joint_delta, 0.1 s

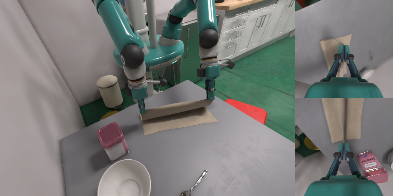R joints 17 41 83 -24 52 110, 542 -370 817, 0 0 -100, 92 -38 0, 2. L joints -26 67 66 -33 35 114, 651 -93 816, 39 -16 -91, 84 -36 42, 2. Torso joints 492. Camera 935 -531 1229, -69 33 -64, 51 85 -10

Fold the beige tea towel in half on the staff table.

R500500500500501500498 L500500501498499502498
